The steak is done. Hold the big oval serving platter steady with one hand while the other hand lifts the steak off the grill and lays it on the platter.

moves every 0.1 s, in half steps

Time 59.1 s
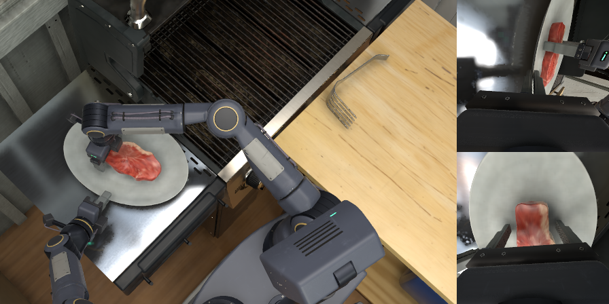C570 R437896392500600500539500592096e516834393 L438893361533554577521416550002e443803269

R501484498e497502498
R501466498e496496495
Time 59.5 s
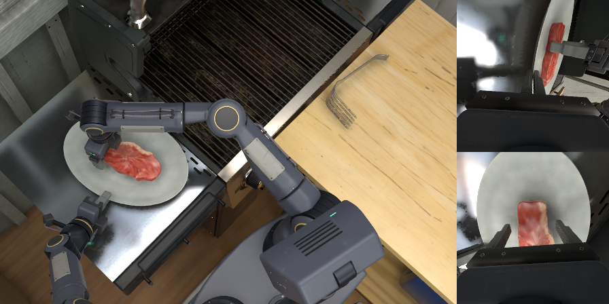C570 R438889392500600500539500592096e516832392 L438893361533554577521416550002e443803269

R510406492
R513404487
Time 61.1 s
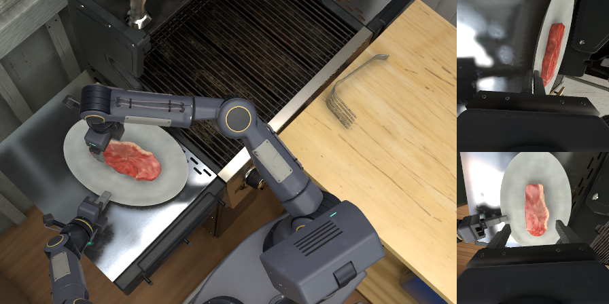C570 R443861387500600500539500592096e520818387 L438893361533554577521416550002e443803269

R501498498
L501500498500500500518
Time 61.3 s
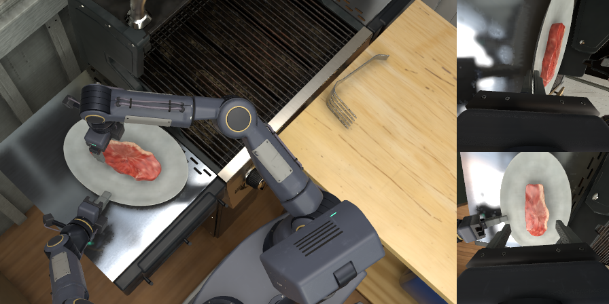C570 R443861387500600499539500592096e520818387 L438893361533554577521416550002e443803269

hold
hold
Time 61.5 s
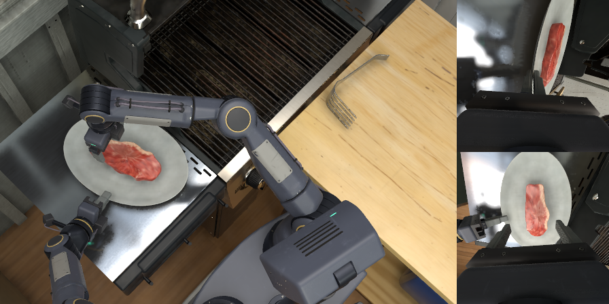C570 R443861387500600500539500592096e520818387 L438893361533554577521416550002e443803269

hold
hold
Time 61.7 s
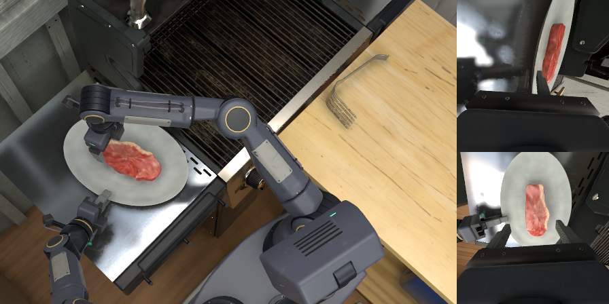C570 R443861387500600500539500592096e520818387 L438894361533555577521416550020e443803269

hold
hold
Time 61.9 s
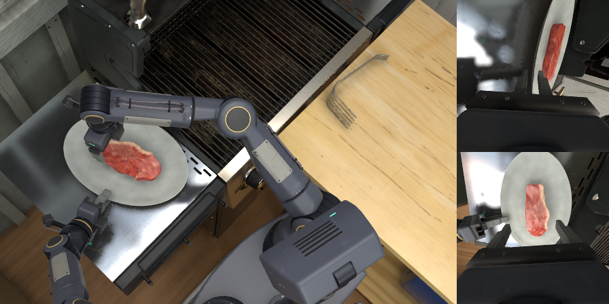C570 R443861387500600500539500592096e520818387 L438894361533554577521416550020e443803269

L496488488
L489474471
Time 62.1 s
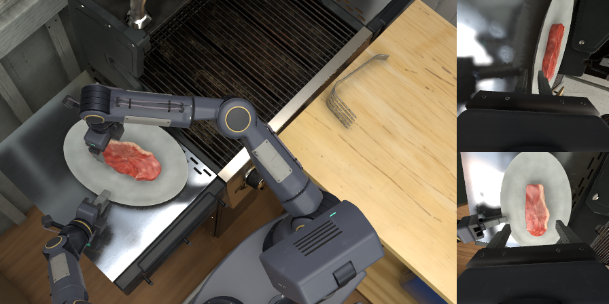C570 R443861387500600500539500592096e520818387 L437892359533554577521416550020e443803268

L478454447
L473434429
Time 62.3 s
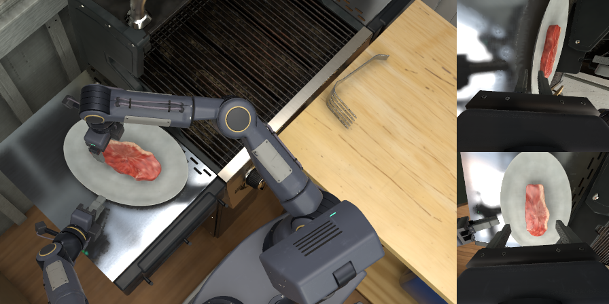C570 R443861387500600500539500592096e520818387 L435887353533554577521416550020e446799264

L470418422
L475414430
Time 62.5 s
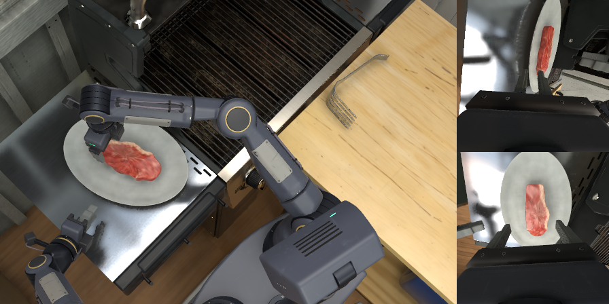C570 R443861387500600500539500592096e520818387 L431878345533554577521416550020e452794259

L478424447
L486440464
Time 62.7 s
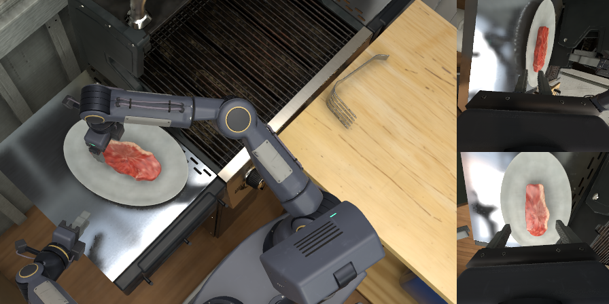C570 R443861387500600500539500592096e520818387 L429870339533555577521416550020e457791255

L493462478
L500484493
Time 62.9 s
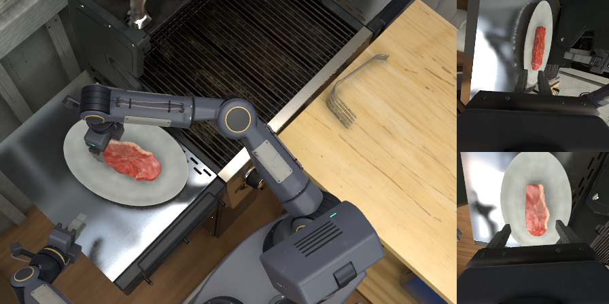C570 R443861387500600500539500592096e520818387 L428867338533555577521416550020e460789254

hold
hold
hold
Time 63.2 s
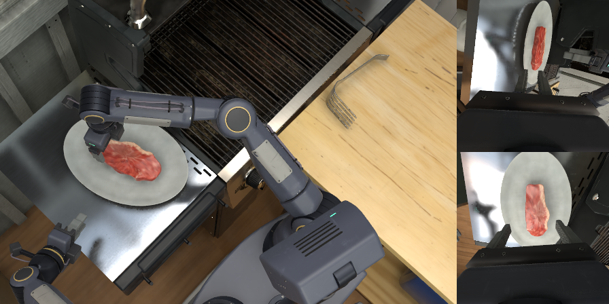C570 R443861387500600500539500592096e520818387 L428867338533554577521416550020e460789254

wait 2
L504498501
L506498502
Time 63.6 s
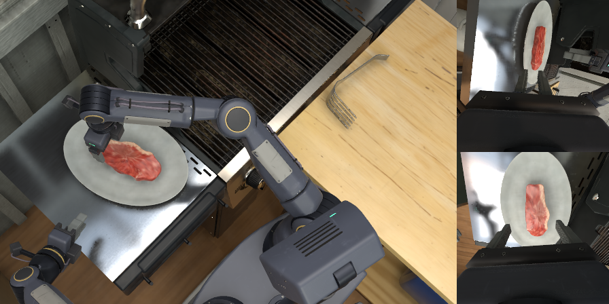C570 R443861387500600500539500592096e520818387 L428867338533554577521416550020e460789254

hold
hold
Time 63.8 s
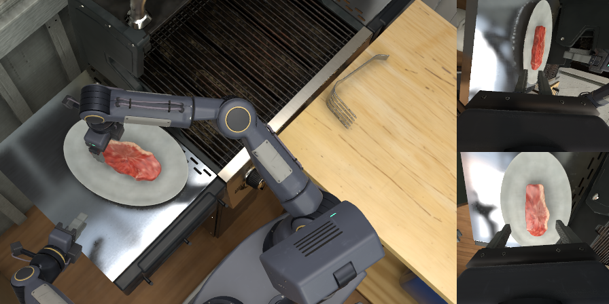C570 R443861387500600500539500592096e520818387 L429867338533554577521416550020e460789254

hold
hold
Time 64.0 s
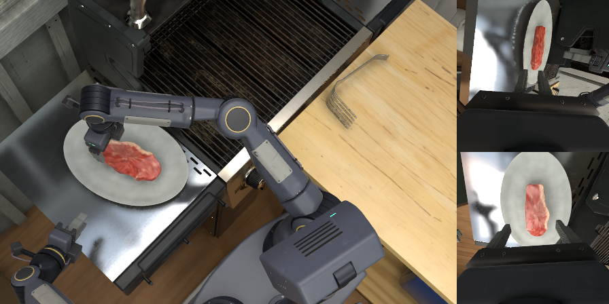C570 R443861387500600500539500592096e520818387 L429867338533554577521416550020e460789254

hold
hold
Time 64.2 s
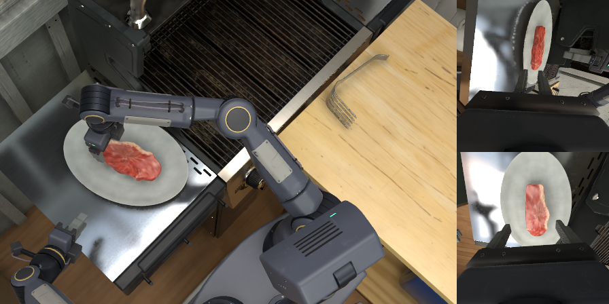C570 R443861387500600500539500592096e520818387 L429867338533554577521416550020e460789254

hold
hold
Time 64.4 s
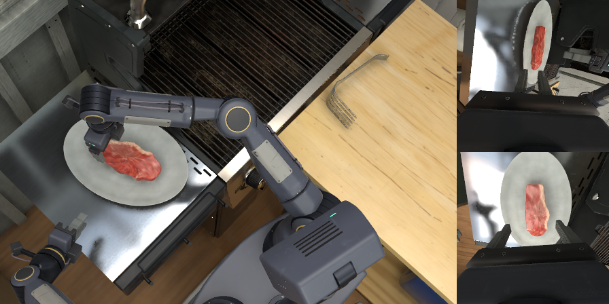C570 R443861387500600500539500592096e520818387 L429867338533554577521416550020e460789254

done
